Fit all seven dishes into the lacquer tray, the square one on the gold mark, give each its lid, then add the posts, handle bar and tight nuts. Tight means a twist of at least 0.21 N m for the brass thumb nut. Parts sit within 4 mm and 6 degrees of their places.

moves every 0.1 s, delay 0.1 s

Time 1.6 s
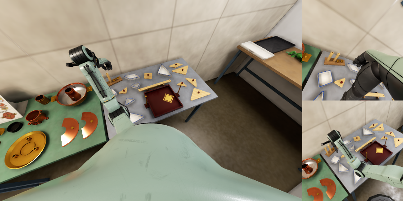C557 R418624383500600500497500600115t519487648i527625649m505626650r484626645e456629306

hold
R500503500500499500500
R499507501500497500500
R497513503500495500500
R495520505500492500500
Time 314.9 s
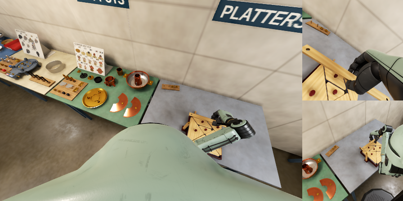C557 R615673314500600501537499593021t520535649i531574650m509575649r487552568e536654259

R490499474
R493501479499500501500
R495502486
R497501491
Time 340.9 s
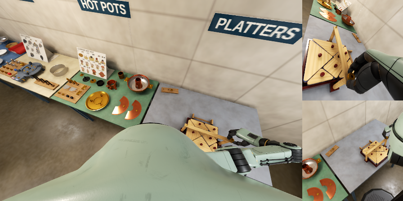C557 R650691288500600500453500588018t519537649i531575650m508574649r487551567e583619254

R500502499500512500500
R500501499500515500500
R500501499500517500500
R499502499500517500500
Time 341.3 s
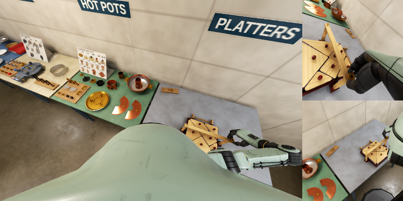C557 R650691288500600500470500595018t519537649i531575650m508574649r487551567e578626252

R499501499500517500500
R500501499500517500500
R500502499500517500500
R500502499500517500500
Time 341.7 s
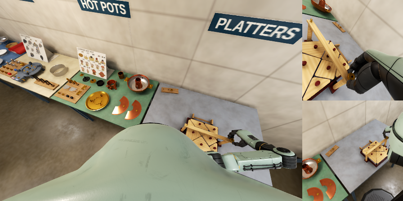C557 R649691287500600500495500600018t519537649i531575650m508574649r487551567e570634250

R500502499500517500500
R500502499499517499500
R500502500499517499500
R500502500500517500500
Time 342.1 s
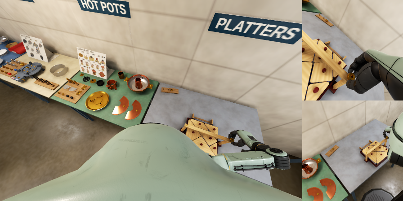C557 R649691287500600500521500598018t519537649i531575650m508574649r487551567e562641250

R500502500500517500500
R500502500500517500500
R500502500500517500500
R499501500500516500500
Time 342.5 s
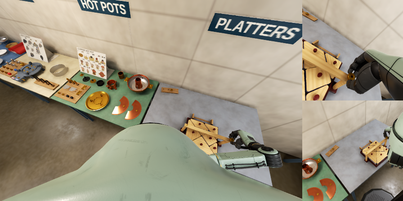C557 R649691287500600500545500589018t519537649i531574650m508574649r487551567e555646250

R499501499499513500500
R499502499499510500500t503515496i498490496m500495498
hold
R499501499500502500500
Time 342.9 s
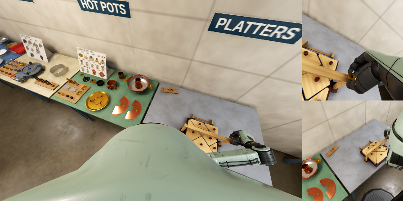C557 R649691286500600500560500580018t519537649i531574650m508574649r487551567e549649251

hold
hold
R500502499500503500500
R500502499500508500500
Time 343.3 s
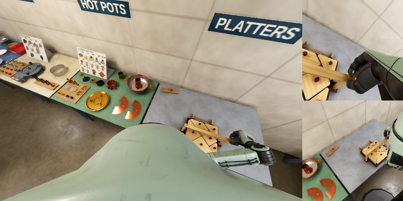C557 R649691286500600500561500579018t519537649i531574649m508574649r487551567e548649251

R500502499500512500500
R500502499500516500500
R499502500499518500500
R499502500499518500500
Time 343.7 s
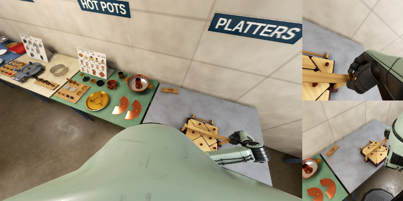C557 R648691286500600500576500565018t519537649i531574649m508574649r487551567e545651251

R499502500500517500500
R499502500500517500500
R499502500500518500500
R499502500500518500500t505514496m500494498
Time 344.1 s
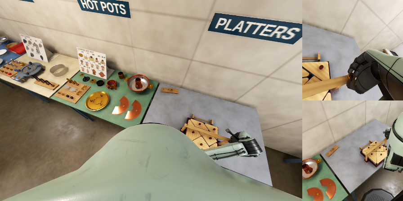C557 R648691286500600500590500543018t519537648i531574649m508574649r487551567e540653253

R499502500500517500500
R499503500499517500500
R498503501499518500500
R498503501500518500500
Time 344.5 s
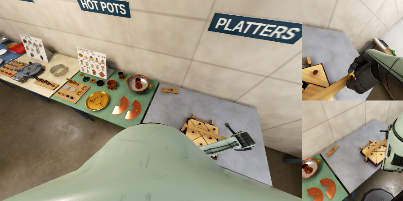C557 R648691286500600500598500518018t520537648i532575649m508574649r487551567e538654255

R499503501500517501500
R498502501500517501500
R498502501499518500500
R498502501499518500500
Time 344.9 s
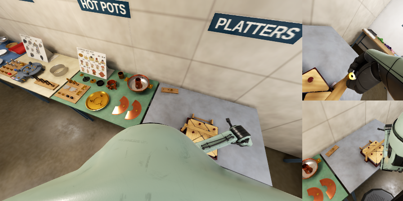C557 R647691286500600500600500492018t520538648i532575650m508574649r487551567e537654258

R498502501500517501500
R498502501500517501500
R498502501500514501500t502513496i497488496
R499502501500510500500
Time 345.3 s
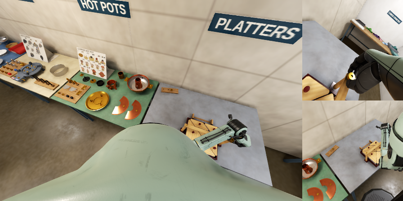C557 R646691286500600500594500467018t520538648i532575650m508574649r487551567e539653261

R499502501499505500500
hold
R498502501500500501500
hold
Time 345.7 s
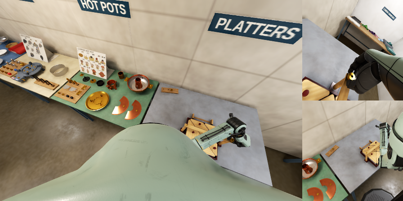C557 R646691286501600499592499460018t520537648i531575649m508574649r487551567e540652263

R498502500500501501500
R498502501500504500500
R498502501500507500500
R499502501500512501500
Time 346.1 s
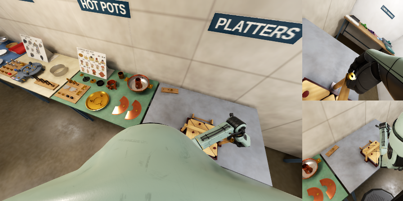C557 R646691286501600500590499457018t520538648i531575649m508574649r487551567e540652263

R499502501500516501500
R499502501500517501500
R499501502500518501500
R499501502500518500500
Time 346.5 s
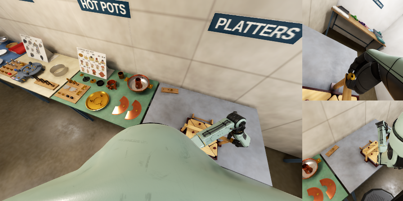C557 R646691287500600500578500437018t520537648i531575649m508574649r487551567e544649267

R500501502500517500500
R499501502500517501500
R499501502500518501500
R499501502500518500500
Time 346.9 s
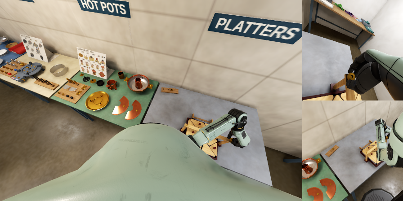C557 R646691287500600500558500419018t519537648i531575649m508574649r487551567e550645271

R499501502500517500500
R499501502500517501500
R499501502500517501500
R499501502500517501500
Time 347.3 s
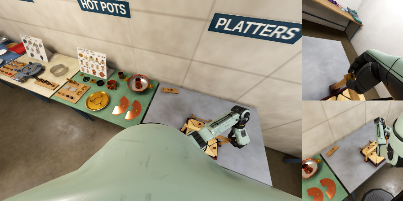C557 R646691288500600500535500406018t520537648i531575649m508574649r487551567e556640275

R499501502500518500500
R499501502500518500500
R500501502501517501500
R501501502501517501500
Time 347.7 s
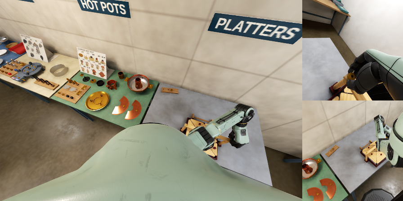C557 R646691288500600500509499400018t520537648i531575649m508574649r487551567e563632279

R501501503500517500500
R501501503500514500500
R501501503501510501500
R501501503501505501500
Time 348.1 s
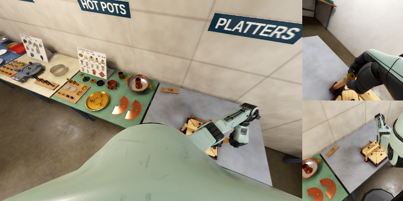C557 R646691289500600499487499401018t519538648i531575649m508574649r487551567e571623282

hold
hold
R500501502t503512498i498490498
Rt502509498i499492498m500496499
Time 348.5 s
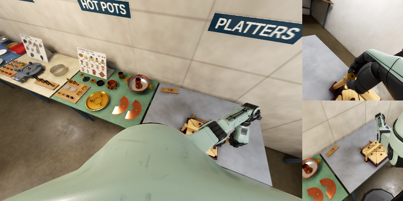C557 R646691289499600500484500401018t519538648i531575649m508574649r487551567e573621282

Rt502508498i499493498
Rt502507498i499494498m501497499
Rt501506499
Ri499495499m500497499r500500501
Rt501504499i499496499m500498499
Rt500502500i500499500m500499500r499500500
Rt500500499i500500499m501500500r500500499
Rt500499500i500501500m500501500
Rt500499500
R501501502t500498500i500501500m500501500
